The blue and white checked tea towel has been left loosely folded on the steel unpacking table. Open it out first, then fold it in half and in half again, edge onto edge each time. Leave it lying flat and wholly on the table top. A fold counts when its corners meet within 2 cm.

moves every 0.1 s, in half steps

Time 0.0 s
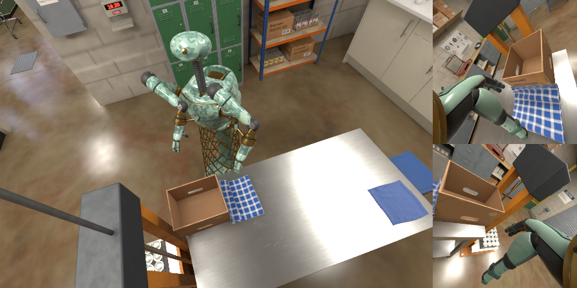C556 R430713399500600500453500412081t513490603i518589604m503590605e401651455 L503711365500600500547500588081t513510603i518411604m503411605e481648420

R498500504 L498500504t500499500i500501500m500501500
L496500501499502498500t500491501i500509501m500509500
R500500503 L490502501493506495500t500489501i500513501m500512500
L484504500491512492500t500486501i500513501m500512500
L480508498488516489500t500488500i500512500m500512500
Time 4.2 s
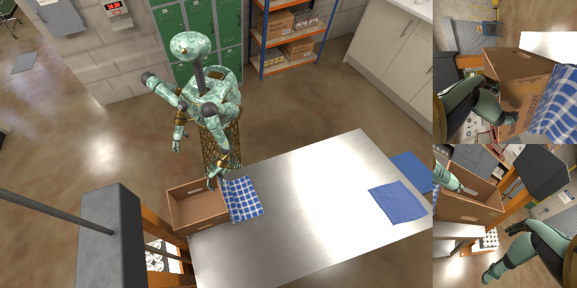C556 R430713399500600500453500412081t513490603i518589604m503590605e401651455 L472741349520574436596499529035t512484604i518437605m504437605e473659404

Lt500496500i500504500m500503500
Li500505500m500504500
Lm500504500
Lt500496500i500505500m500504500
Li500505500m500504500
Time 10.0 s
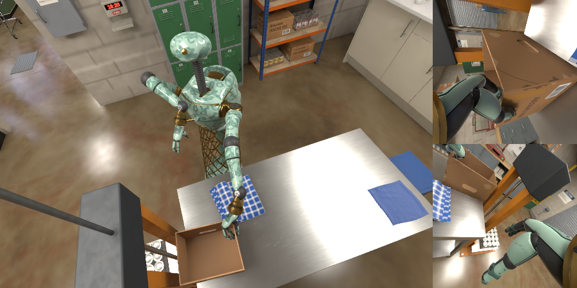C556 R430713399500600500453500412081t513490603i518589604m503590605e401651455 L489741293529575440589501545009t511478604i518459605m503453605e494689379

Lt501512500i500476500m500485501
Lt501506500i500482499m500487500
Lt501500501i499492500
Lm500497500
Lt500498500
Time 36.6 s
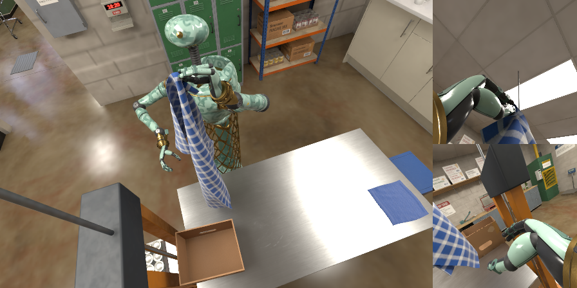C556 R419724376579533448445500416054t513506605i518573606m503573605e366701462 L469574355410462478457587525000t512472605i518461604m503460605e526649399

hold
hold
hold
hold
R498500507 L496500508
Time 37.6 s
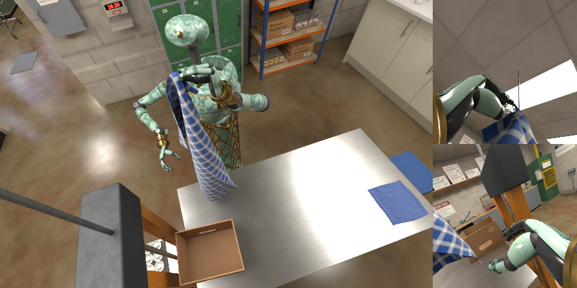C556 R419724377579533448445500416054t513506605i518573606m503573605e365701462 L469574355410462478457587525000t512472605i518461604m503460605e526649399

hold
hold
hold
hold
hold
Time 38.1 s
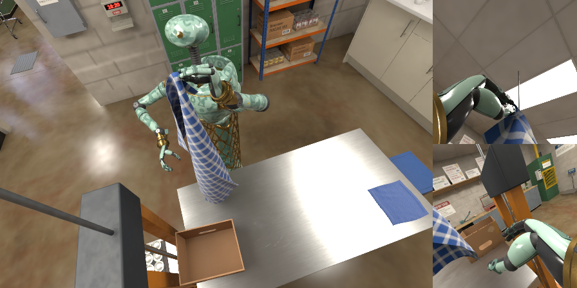C556 R419724377579533448445500416054t513506605i518573606m503573605e365701462 L469574355410462478457587525000t512472605i518461604m503460605e526649399

hold
hold
hold
hold
hold
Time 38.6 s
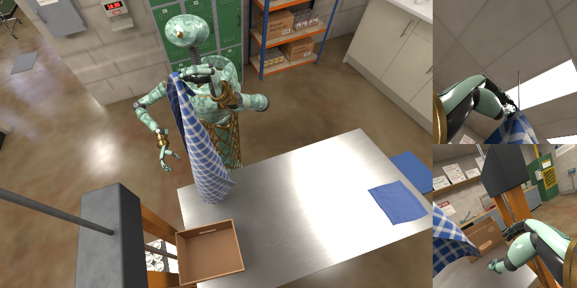C556 R419724377579533448445500416054t513506605i518573606m503573605e365701462 L469574355410462478457587525000t512472605i518461604m503460605e526649399

hold
hold
hold
hold
hold
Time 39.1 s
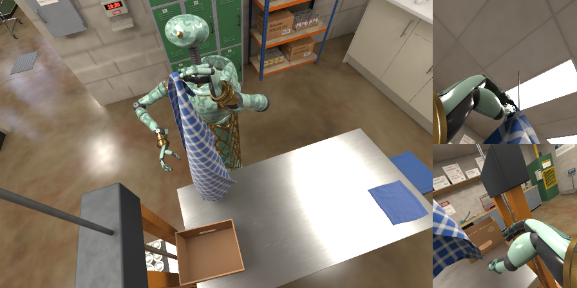C556 R419724377579533448445500416054t513506605i518573606m503573605e365701462 L469574355410462478457587525000t512472605i518461604m503460605e526649399

hold
hold
hold
hold
hold
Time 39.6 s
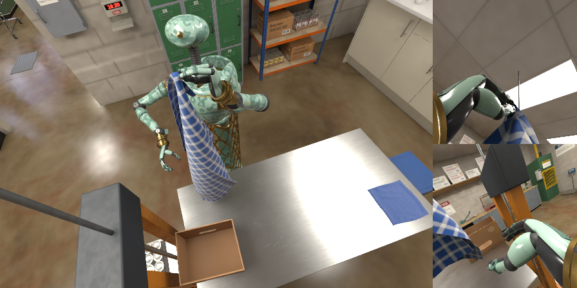C556 R419724377579533448445500416054t513506605i518573606m503573605e365701462 L469574355410462478457587525000t512472605i518461604m503460605e526649399

hold
hold
hold
hold
hold
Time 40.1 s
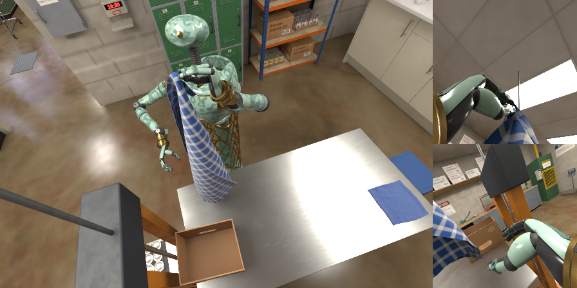C556 R419724377579533448445500416054t513506605i518573606m503573605e365701462 L469574355410462478457587525000t512472605i518461604m503460605e526649399

hold
hold
hold
hold
hold
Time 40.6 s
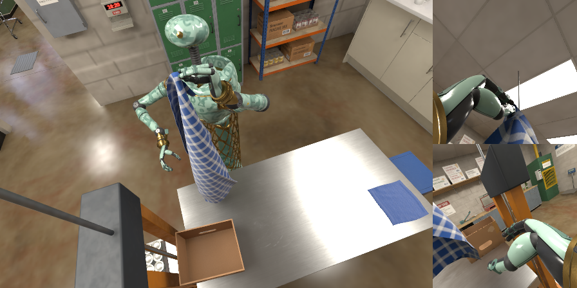C556 R419724377579533448445500416054t513506605i518573606m503573605e365701462 L469574355410462478457587525000t512472605i518461604m503460605e526649399

hold
hold
hold
hold
hold
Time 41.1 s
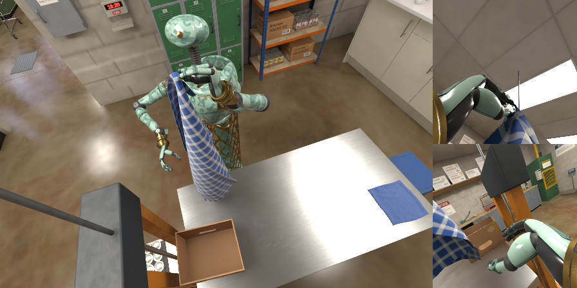C556 R419724377579533448445500416054t513506605i518573606m503573605e365701462 L469574355410462478457587525000t512472605i518461604m503460605e526649399

hold
hold
hold
hold
hold
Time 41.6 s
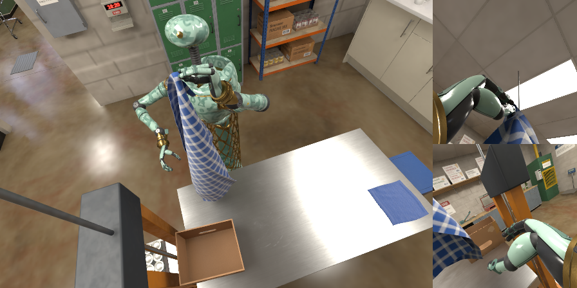C556 R419724377579533448445500416054t513506605i518573606m503573605e365701462 L469574355410462478457587525000t512472605i518461604m503460605e526649399

hold
hold
hold
hold
hold
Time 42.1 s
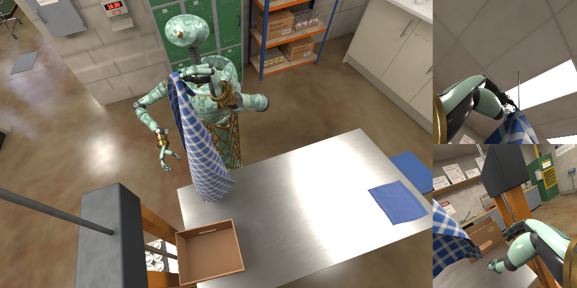C556 R419724377579533448445500416054t513506605i518573606m503573605e365701462 L469574355410462478457587525000t512472605i518461604m503460605e526649399

hold
hold
hold
hold
hold
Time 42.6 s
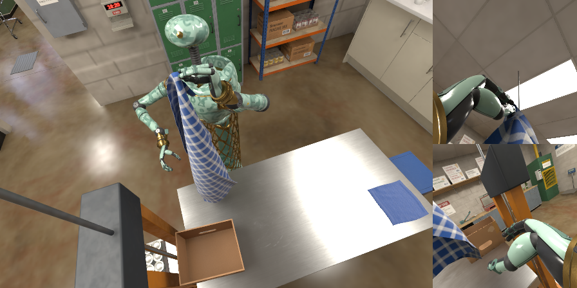C556 R419724377579533448445500416054t513506605i518573606m503573605e365701462 L469574355410462478457587525000t512472605i518461604m503460605e526649399

hold
hold
hold
R506504501497500497500t500502500i500497500m500498500 L499496514
R515510496495498494500t500507500m500497500 L498492520
R522516492493498488500t500502500i500499500m500498500 L499484527
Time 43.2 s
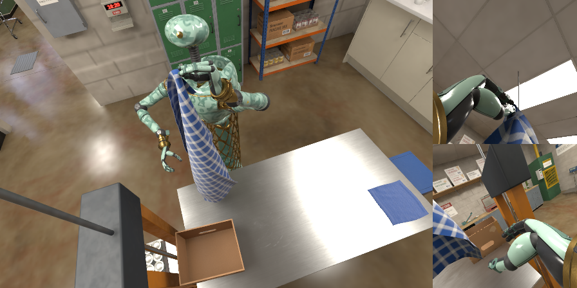C556 R421725376580530448446500416051t513508605i518571606m503572605e367704462 L470574357410462478457587525000t512472605i518461604m503460605e526648399

R528522490490498485500t500508499i500496499m500497499 L500480534
R531524487489498483500t500498500i500500499m500500499 L501478536
R533522486489498483500m500501500 L501478536
R531522487489498483500i500502500 L501478536
R531524487490498482500m500500501 L501478536
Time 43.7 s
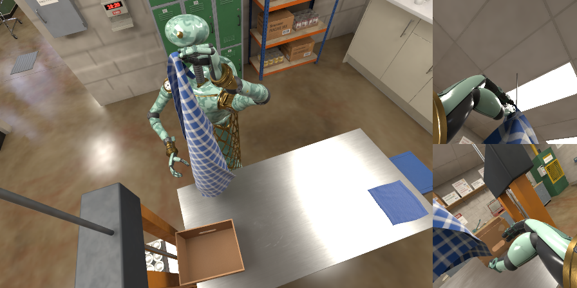C556 R431732371585510448448500415050t513509605i518571605m503571605e378722461 L470567365410462478457587525000t512472605i518461604m503460605e527644404

R531524487490498482500 L500478534500498500500
R533524486489498483500 L500476534
R530524486490500485500 L501476536
R528524487492500484500 L500478534e492492506
R524520491493498488500 L499484527e493498498
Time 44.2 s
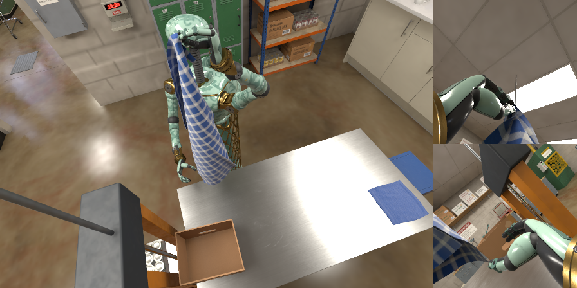C556 R440738366586492450450500414050t513508605i518571605m503570606e405737462 L471561373410462477457587525000t512472605i518461604m503460605e526640409

R516512494495500491500 L497490521
R506504498
R498500501499500498500
hold
hold
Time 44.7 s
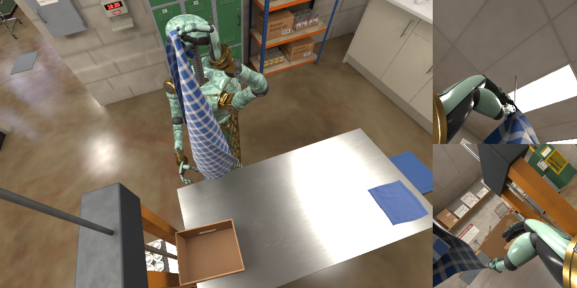C556 R441739365586488450450500413050t513508605i518571605m503570606e411738461 L471560375410462477457587525000t512472605i518461604m503460605e525639410

hold
hold
R501498504 L502498506
L502498506
hold
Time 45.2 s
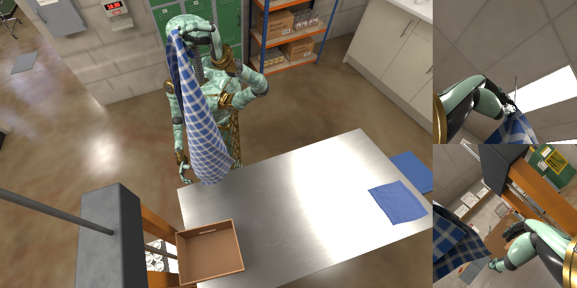C556 R441739365586488450450500414050t513508605i518571605m503570606e411738461 L472559375410462477457587525000t512472605i518461604m503460605e526640410

R498498504
hold
hold
hold
hold
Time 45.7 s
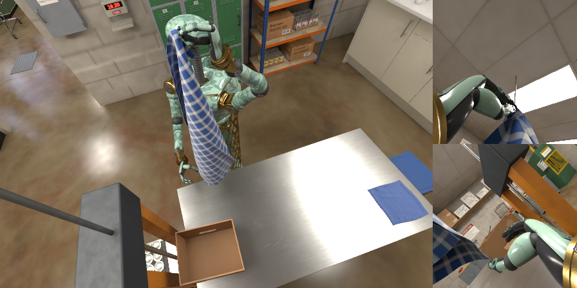C556 R441739365586488450450500414050t513508605i518571605m503570606e411738461 L471559375410462477457587525000t512472605i518461604m503460605e526640410

hold
hold
hold
hold
hold
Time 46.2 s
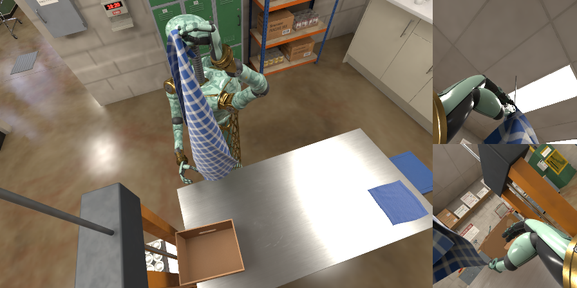C556 R441739365586488450450500414050t513508605i518571605m503570606e411738461 L471559374410462477457587525000t512472605i518461604m503460605e526640410

hold
hold
hold
hold
hold
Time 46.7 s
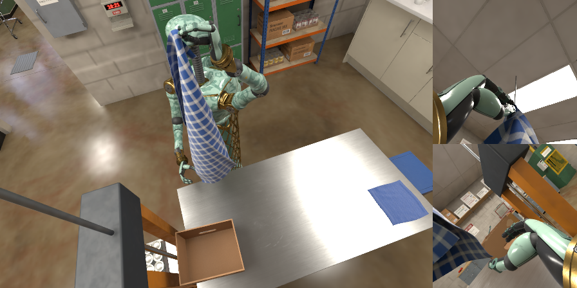C556 R441739365586488450450500414050t513508605i518571605m503570606e411738461 L471559374410462477457587525000t512472605i518461604m503460605e526640410

hold
hold
hold
hold
hold
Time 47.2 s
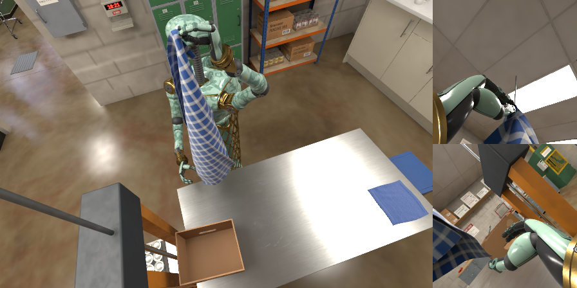C556 R441739365586488450450500414050t513508605i518571605m503570606e411738461 L471559374410462477457587525000t512472605i518461604m503460605e526640410

hold
hold
hold
hold
hold
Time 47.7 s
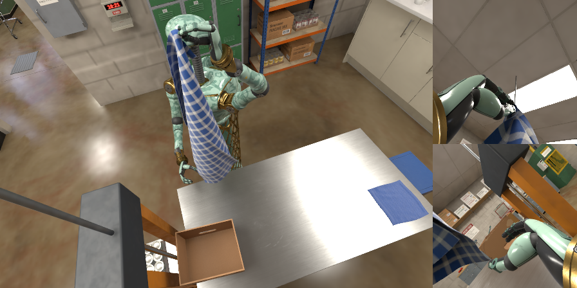C556 R441739365586488450450500414050t513508605i518571605m503570606e411738461 L471559374410462477457587525000t512472605i518461604m503460605e526640410

hold
hold
hold
hold
hold
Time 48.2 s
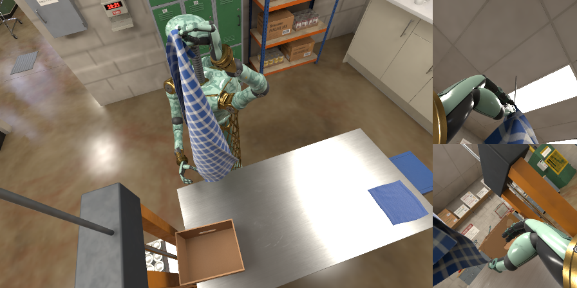C556 R441739365586488450450500414050t513508605i518571605m504570606e411738461 L471559374410462477457587525000t512472605i518461604m503460605e526640410

hold
hold
hold
hold
hold
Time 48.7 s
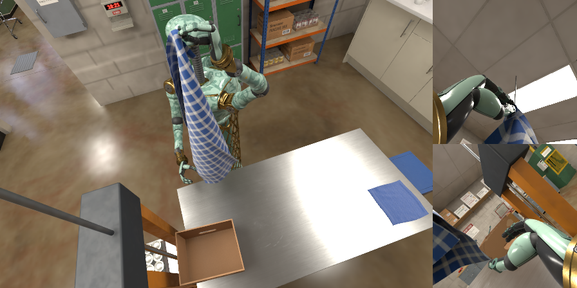C556 R441739365586488450450500414050t513508605i518571605m503570606e411738461 L471559374410462477457587525000t512472605i518461604m503460605e526640410

hold
hold
hold
hold
hold
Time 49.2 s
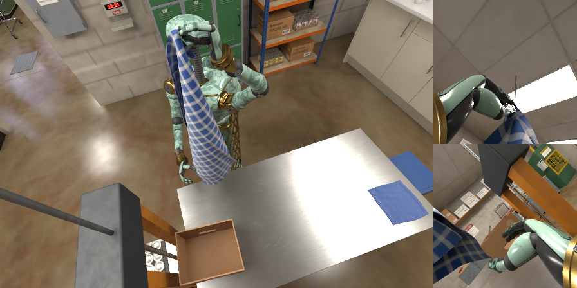C556 R441739365586488450450500414050t513508605i518571605m503570606e411738461 L471559374410462477457587525000t512472605i518461604m503460605e526640410

hold
hold
hold
hold
hold
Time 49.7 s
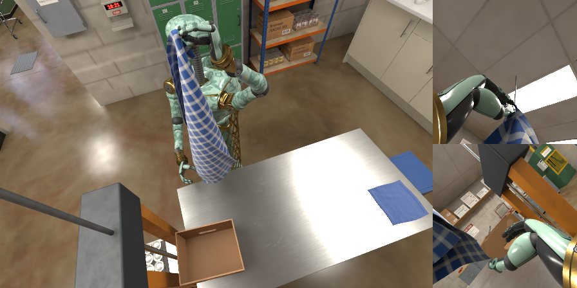C556 R441739365586488450450500414050t513508605i518571605m503570606e411738461 L471559374410462477457587525000t512472605i518461604m503460605e526640410

hold
hold
hold
hold
hold
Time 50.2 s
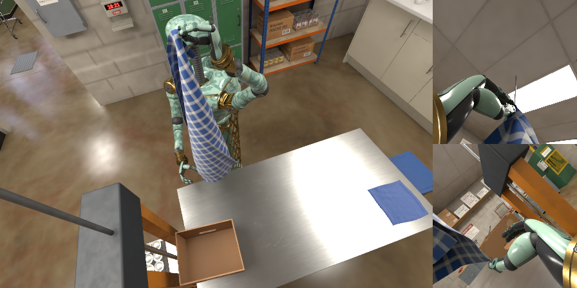C556 R441739365586488450450500414050t513508605i518571605m503570606e411738461 L471559374410462477457587525000t512472605i518461604m503460605e526640410

hold
hold
Re491496492
R500498503e480494491
Re477492491
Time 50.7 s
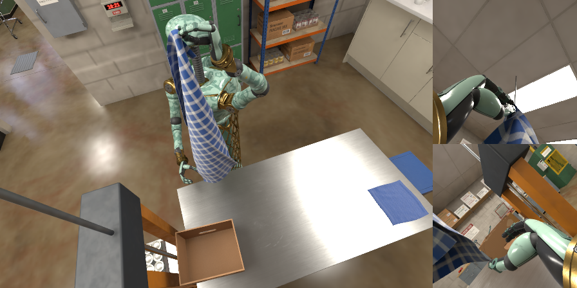C556 R441739365586488450450500413050t513508605i518571605m503570606e409738461 L472559375410462477457587525000t512472605i518461604m503460605e526640410

Re478492490
Re481492490
Re482492491
Re484492490
Re484492490
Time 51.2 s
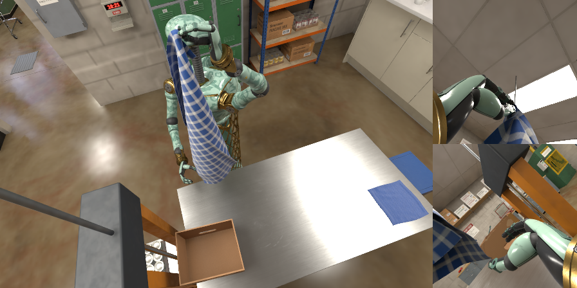C556 R441739365586488450450500414050t513508605i518571605m503570606e403736459 L471559374410462477457587525000t512472605i518461604m503460605e526640410

Re485490489
Re485490489
Re484490487
Re483488486
R510498497
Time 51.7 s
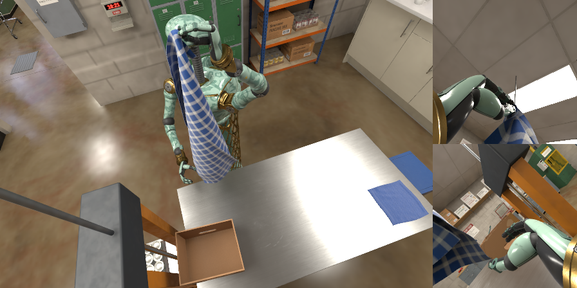C556 R441739365586488450450500414050t513508605i518571605m503570606e399734457 L471559374410462477457587525000t512472605i518461604m503460605e526640410

R543494477
R564492467
R558492473
R540494482
R524496491
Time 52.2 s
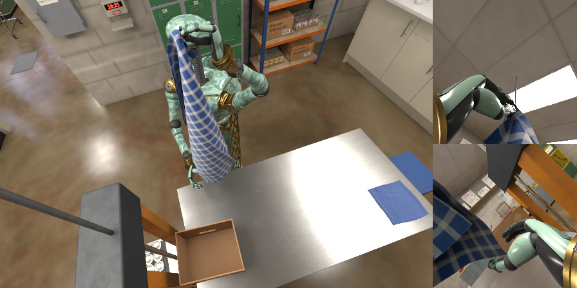C556 R455737357586488450450500413050t513508605i518571605m503570606e410732449 L472559374410462477457587525000t512472605i518461604m503460605e526640410

R510496497
R503496500
hold
hold
hold
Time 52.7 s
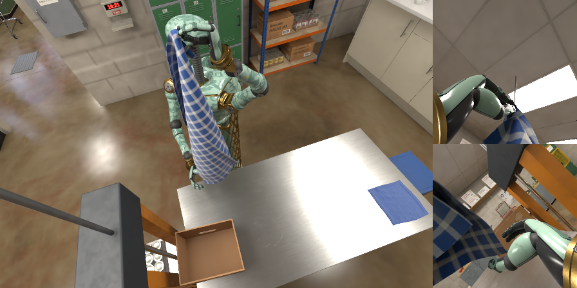C556 R456737357586488450450500414050t513508605i518571605m503570606e412732448 L471559375410462477457587525000t512472605i518461604m503460605e526639410

hold
hold
hold
hold
hold
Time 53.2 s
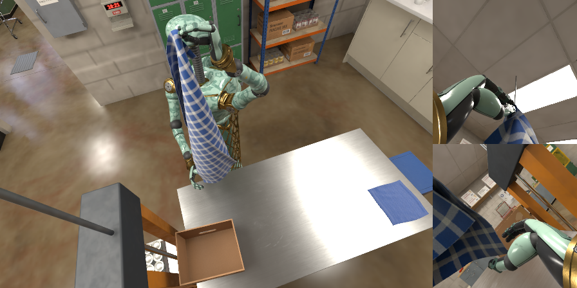C556 R456737356586488450450500414050t513508605i518571605m503570606e412732448 L471559374410462477457587525000t512472605i518461604m503460605e526639410

hold
hold
hold
hold
Rt500504500i500494501m500495500
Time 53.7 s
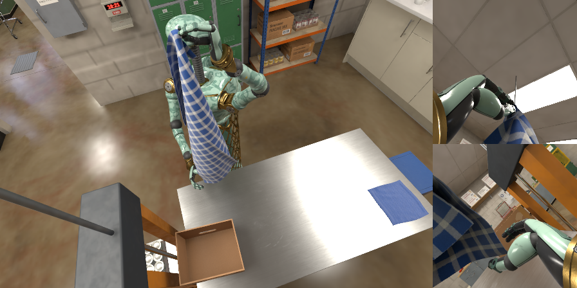C556 R456737356586488450450500414049t513508605i518571605m504570606e412732448 L472559374410462477457587525000t512472605i518461604m503460605e526639410

hold
Rt500504500i500495500m500495500
Rt500504500i500494500m500494500
Rt500504500i500494500m500494500
Rt500504500i500494500m500494500
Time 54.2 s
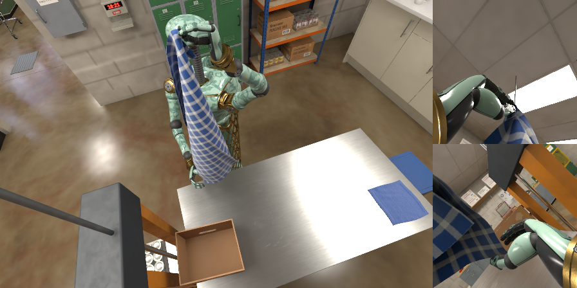C556 R456737356586488450450500414034t513514605i518561606m504561606e412732448 L471559374410462477457587525000t512472605i518461604m503460605e526639410

Rt500505500i500494500m500494500
Rt500505500i500494500m500494500
Rt500505500i500494500m500494500
Rt500506500i500493500m500494500
Rt500506500i500493500m500494500
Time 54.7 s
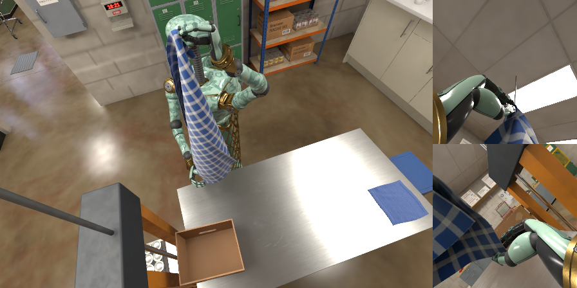C556 R456737356586488450450500414017t513522605i518552606m504552606e412732448 L471559374410462477457587525000t512472605i518461604m503460605e526639410

Rt500506500i500493500m500494500
Rt500506499i500493499m500494499
Rt500506499i500493499m500494499
Rt500506500m500494500
Ri500495499m500495500
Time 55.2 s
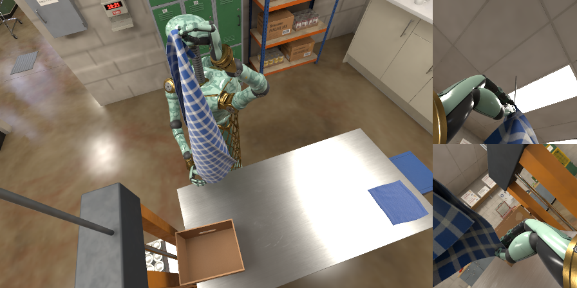C556 R456737356586488450450500414000t513530605i518543605m504543606e412732448 L471559374410462477457587525000t512472605i518461604m503460605e526639410

Rt500504500i500496499m500495500
Rt500506500i500495499m500495500
Rt500507500m500497500
hold
Rt501513496i499493497m500496498
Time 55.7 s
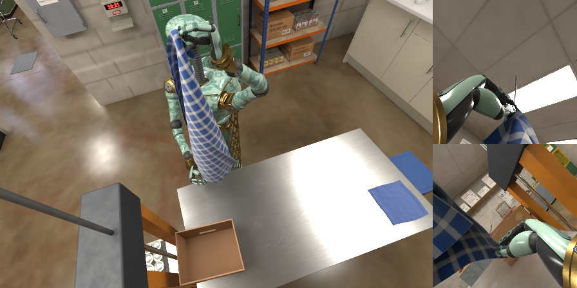C556 R456737356586488450450500414000t512531606i519542605m503539606e412732448 L471559374410462477457587525000t512472605i518461604m503460605e526639410

Rt502521492i498488494m501494496
Rt503527488i497484492m501492495
hold
hold
hold
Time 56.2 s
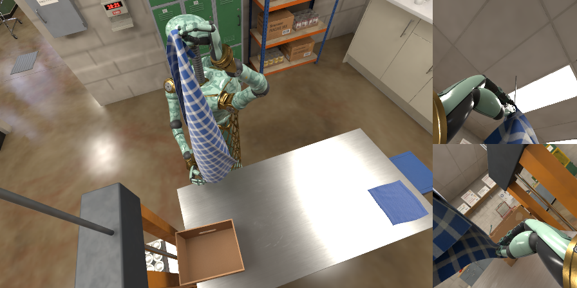C556 R456737356586488450450500414000t512532606i518541605m504537605e412732448 L471559374410462477457587525000t512472605i518461604m503460605e526639410

hold
hold
hold
hold
hold
hold
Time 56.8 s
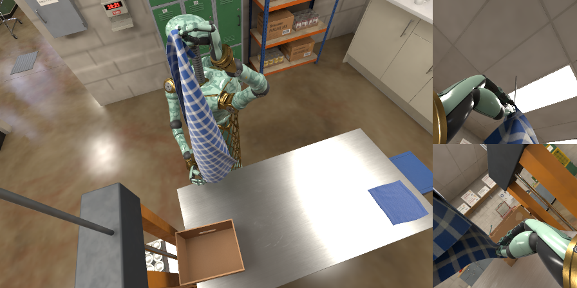C556 R456737356586488450450500414000t512532606i518541605m504537605e412732448 L471559374410462477457587525000t512472605i518461604m503460605e526639410

hold
hold
hold
hold
hold
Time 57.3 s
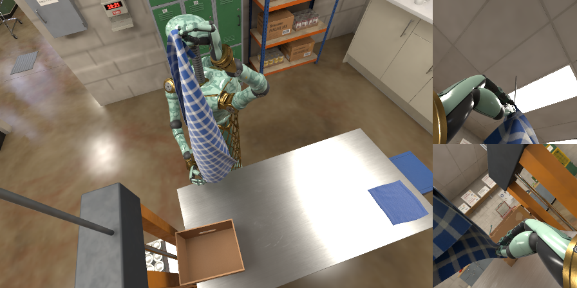C556 R456737356586488450450500414000t512532606i518541605m504537605e412732448 L471559374410462477457587525000t512472605i518461604m503460605e526639410

hold
R497496505500502500500 L498502507
R488486510498504501500 L497512500502500499500
R474472516497504503500 L498522491505498496500
R463458521494504505500 L497532484505496493500
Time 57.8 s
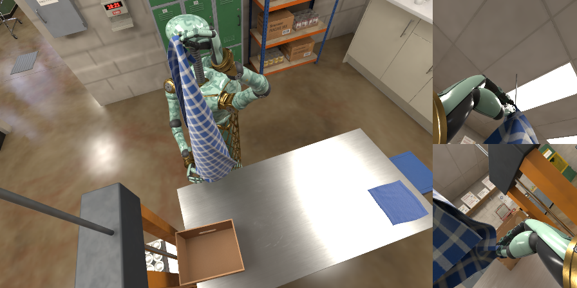C556 R452733358585489448448498415000t512532606i518541605m504537605e410733451 L471563372410464476458587526000t512472605i518461604m503460605e527640410

R452446527491506508500 L496542477506496492500
R443436532488510507500 L496550470509496489500
R439428533488510507500 L496556464512494490500
R436426533489510509500 L496558464512494490500
R434424534489510509500e477502522 L496558464511494488500
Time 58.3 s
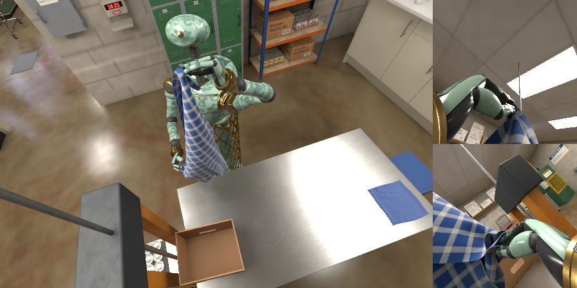C556 R435714366581492442441485421000t512532606i518541605m504537605e402736461 L471578361409475468465588533000t512472605i518461604m503460605e532646408

R436424535486510509500e478500518 L496560464511494488500
R440424534485510510500e468492511 L496564464511494488500
R444420533485512510500e451482504 L496570467512494490500
R449416532486512512500e439472499 L494578471514494488500
R454414533485514513500e436464496 L492586478513494487500
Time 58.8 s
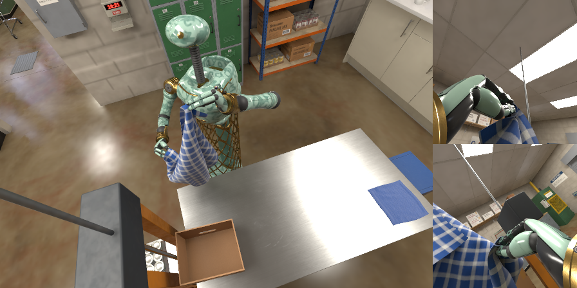C556 R420692374575493434436469430000t512532606i518541605m504537605e391733465 L469599350409489461472587541000t512472605i518461604m503460605e537653405

R457412533482514513500e440458493 L490590482511494488500
R460410533482514513500e442452493 L490594482513494487500e517548480
R462412532483514514500e445446494 L492596481513494487500e513554478
R465412529483516514500e448442494 L493598480514496488500e512552483
R468412527482516513500e454440494 L493598480514496488500e508548485
